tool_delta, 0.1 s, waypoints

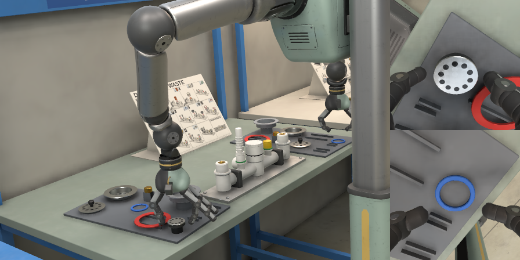R 503 587 2071, 0 100 0, 99 0 -12, 53, tips 0 -36 133, 23 102 129, 0 35 134, -23 99 132. L -103 597 1373, 0 100 0, -99 0 14, 61, tips 0 40 145, 23 -102 129, 0 -39 147, -23 -103 129. Base. Camera 641, -2 25 97, 100 9 0

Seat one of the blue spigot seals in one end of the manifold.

R500500500500500499501t500500500i500500500m500500500r500503497 L501500501501500500490t500495500i500500500m500507500r500500500 B500500500
